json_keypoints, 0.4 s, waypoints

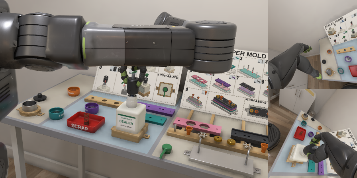R 356 -408 203, 0 1 -100, 57 82 1, 33, tips 16 22 124, 24 69 125, 6 71 125, -10 43 56, -22 41 51. L 498 -81 471, 0 0 -100, -100 0 0, 96, tips 15 12 123, 21 -106 124, 4 -106 125, -13 -107 122, -28 -104 102. Camera -523 -413 516, 93 0 -36, 2 -100 5
{"right": {"points": [356.3, -409.4, 323.5, 341.2, -430.2, 203.2, 371.7, -386.6, 203.7], "thumb": [15.6, 21.9, 124.0], "index": [23.9, 69.3, 125.2], "middle": [6.1, 70.7, 125.1], "ring": [-10.1, 43.2, 55.9], "little": [-21.7, 41.4, 51.0]}, "left": {"points": [498.1, -81.5, 591.4, 439.6, -81.1, 471.7, 555.6, -81.0, 471.2], "thumb": [15.0, 12.0, 123.1], "index": [21.1, -105.6, 124.2], "middle": [4.0, -106.2, 125.3], "ring": [-12.6, -106.9, 121.5], "little": [-28.1, -104.4, 102.2]}}

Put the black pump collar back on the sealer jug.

{"right": {"points": [356.9, -408.4, 314.8, 345.5, -424.2, 194.9, 367.7, -392.6, 194.8], "thumb": [16.9, 41.9, 119.0], "index": [22.7, 59.1, 123.0], "middle": [5.9, 60.0, 121.8], "ring": [-10.3, 43.5, 55.7], "little": [-21.0, 40.4, 51.7]}, "left": {"points": [498.0, -81.2, 591.3, 439.8, -81.2, 471.4, 555.8, -81.1, 471.2]}}
